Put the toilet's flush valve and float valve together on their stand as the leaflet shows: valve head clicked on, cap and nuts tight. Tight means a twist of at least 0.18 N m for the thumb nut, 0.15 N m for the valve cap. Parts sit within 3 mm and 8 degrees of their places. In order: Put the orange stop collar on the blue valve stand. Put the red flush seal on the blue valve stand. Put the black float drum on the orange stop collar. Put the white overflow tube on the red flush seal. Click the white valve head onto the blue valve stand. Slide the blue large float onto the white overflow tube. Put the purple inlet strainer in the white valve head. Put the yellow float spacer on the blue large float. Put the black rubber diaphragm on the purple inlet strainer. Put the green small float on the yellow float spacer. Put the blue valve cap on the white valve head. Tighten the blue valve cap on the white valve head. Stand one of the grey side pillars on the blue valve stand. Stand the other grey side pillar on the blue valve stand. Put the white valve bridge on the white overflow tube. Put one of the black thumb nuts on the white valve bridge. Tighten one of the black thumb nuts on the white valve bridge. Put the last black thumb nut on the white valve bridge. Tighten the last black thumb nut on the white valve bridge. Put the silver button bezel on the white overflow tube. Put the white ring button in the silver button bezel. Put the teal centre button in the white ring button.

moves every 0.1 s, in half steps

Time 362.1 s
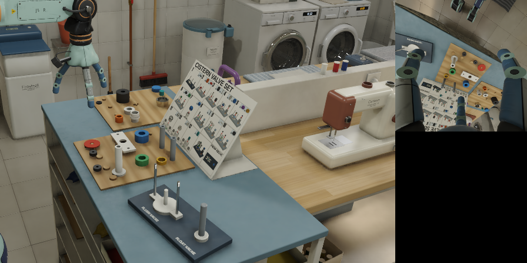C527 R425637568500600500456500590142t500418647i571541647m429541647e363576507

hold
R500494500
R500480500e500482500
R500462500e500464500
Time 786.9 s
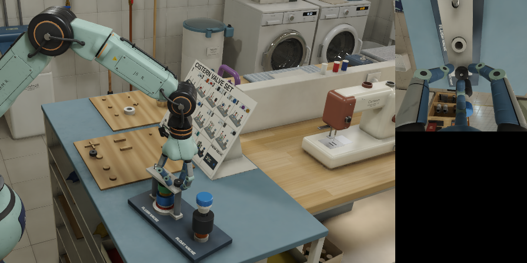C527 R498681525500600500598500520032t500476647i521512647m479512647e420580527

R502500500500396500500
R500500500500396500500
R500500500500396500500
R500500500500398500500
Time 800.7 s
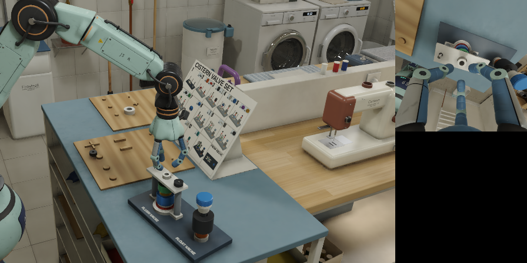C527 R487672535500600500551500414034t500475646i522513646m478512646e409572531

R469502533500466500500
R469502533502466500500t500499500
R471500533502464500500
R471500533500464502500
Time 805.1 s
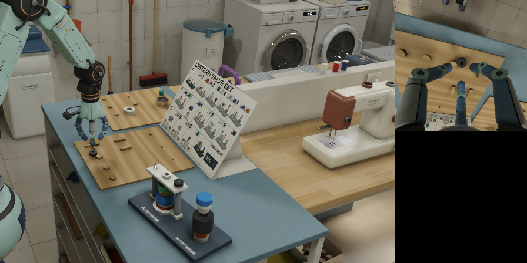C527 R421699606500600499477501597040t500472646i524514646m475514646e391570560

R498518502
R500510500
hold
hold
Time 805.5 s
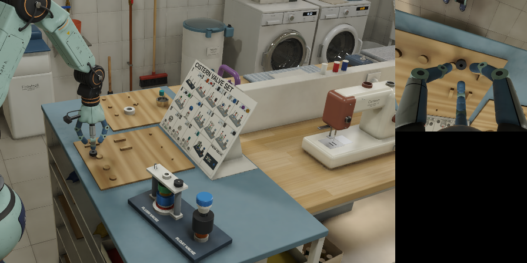C527 R421702606500600499476501597040t500472646i524514646m475514646e392571561

hold
R498502500
R498506500
R498510500
R498514500i499500500
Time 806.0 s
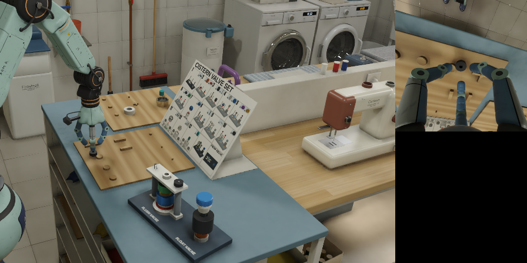C527 R421703606500600499476501597040t500472646i524514646m475514646e392572562

R498520500i500500501m501499500
R500524502i499500500
R500526500t500504499i495497498m505497498
R500524498t500500501i499499499m500501500
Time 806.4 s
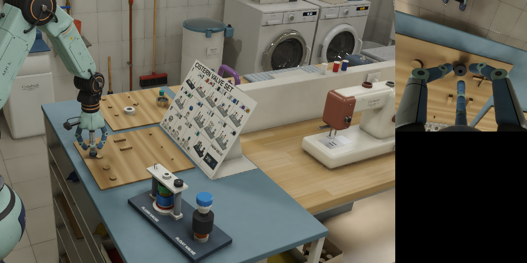C527 R421708606500600499476501597037t500473646i522513646m477513646e394574565

R500518498t500503499i495497498m504498499
R500514500t500499500i501501501m498501501
R500508502t500501500i502501501m499500501
R500504500t500499501
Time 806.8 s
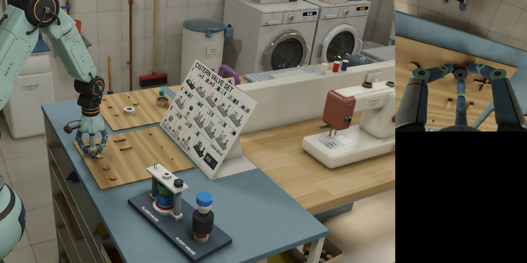C527 R421711606500600499476501597035t500474646i522513646m477513646e396576567

hold
hold
Rt500505500i496498500m504498500
Rt500506500
Rt500506500i496498500m505497500
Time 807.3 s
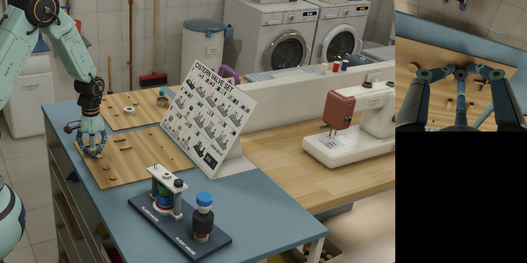C527 R421711606500600499476501597029t500478647i519511646m480512647e396576567

Rt500506500i496498500m504497500
Rt500506500i496498500m504497500
Rt500501500i496497500m501500500
Rt500503498i498498499m504498498
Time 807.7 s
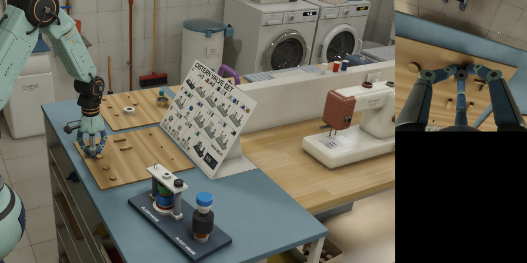C527 R421711606500600499476501597024t500481648i517510647m482511647e396576567

Rt500507496i493495496m509494495
Rt500511495i488493493m513492493
Rt500509496i491495495m510493495
Rt500508497i491496496
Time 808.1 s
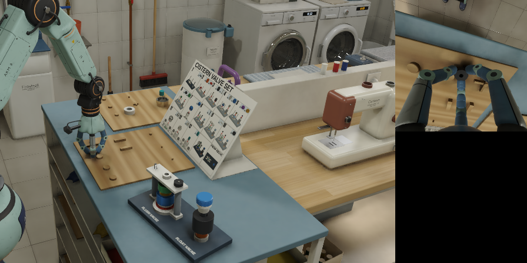C527 R421711606500600499476501597021t500482646i516509646m483510646e396576567

hold
R500496500
R502490500
R500482500
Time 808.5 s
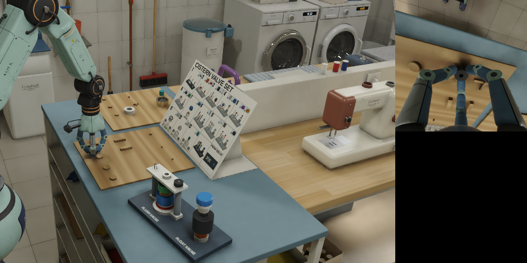C527 R421710606500600499476501597021t500482647i516509646m483510646e395575566

R500474500
R500464500500498500500t500509496i490495496m511493495
R503458496i490495495
R510454490500494500500
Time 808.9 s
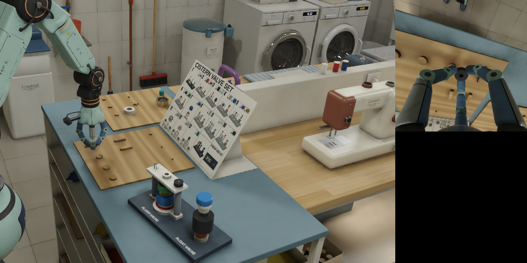C527 R421703606501600500475500597021t500482646i516509646m483510646e392572562

R518452481500490500500m512492494
R528450473500484500500t500510496i490495495
R533454466500478502500
R540456461500474502500
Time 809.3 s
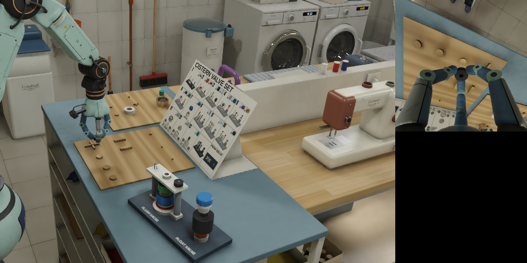C527 R428691599500600500461500592021t500483647i516509646m482510647e389567553

R545454458500474500500i489494495m513492494
R545454456498476498500t500510495i488494494m514491493
R546456454498474500500t500511495
R546456454498474500500m515491492
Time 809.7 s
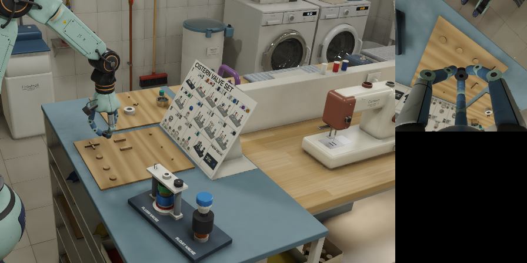C527 R437681589500600500444500583021t500483646i515510646m482510647e387564545

R546452454500474500500
R544456452500474500500
R549462451498474500500
R551472449498474500500
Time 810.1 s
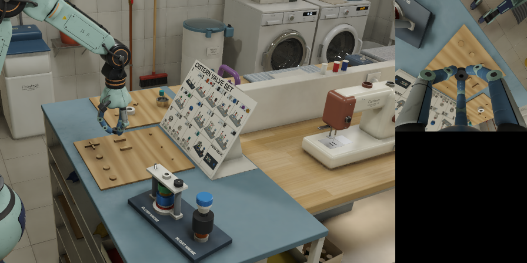C527 R448672578500600500429500570021t500483646i515510646m483510646e386562540

R558476446498472498500
R556484446498472498500
R556494446498472500500
R553500447500474500500
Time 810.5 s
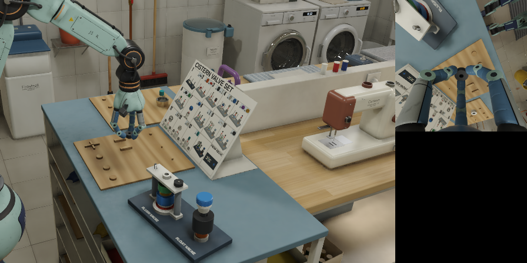C527 R460669566500600500415500553021t500483646i515510646m483510646e389563538

R551502447500474500500
R549502451498474500500
R546500452498476498500
R544498456498478498500
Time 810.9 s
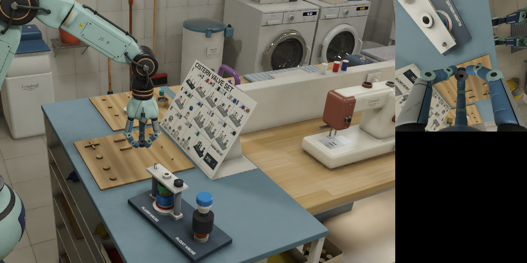C527 R470669555500600500407500537021t500483646i515510646m483510646e396565536

R540498461500480500500
R538500465500482500500
R535504468498484498500
R525512474498488498500
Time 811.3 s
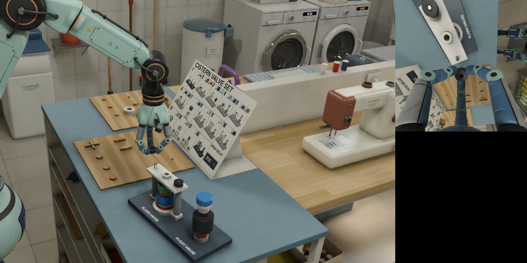C527 R477670548500600500403500525021t500483646i515510646m483510646e401568534

R518518483500492500500
R512518490
R509516496500498500500
R504512499500498498500
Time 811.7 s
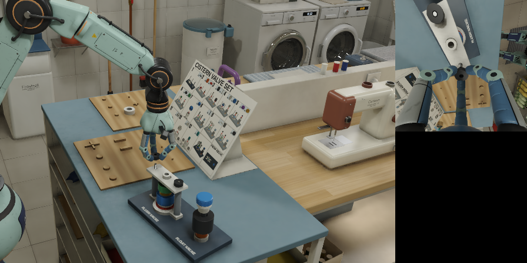C527 R480674545500600500402500521021t500483646i515510646m483510646e405570534

R500508498
hold
R500502500
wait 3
R500502500
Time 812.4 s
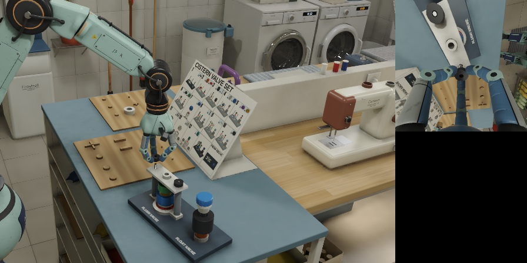C527 R480675545500600501402500521021t500483646i515510646m483510646e405570534

R502504500
R502504502
R502504502
R500504500
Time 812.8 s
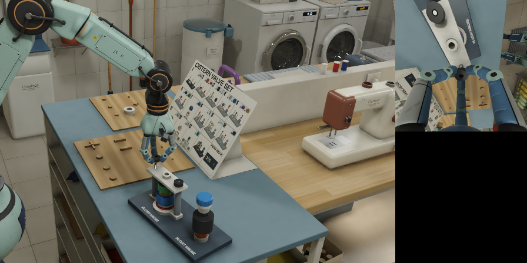C527 R481675545500600500402500521021t500483646i515510646m483510646e406570534

R498504500
R498504500
R500504500
R500504500
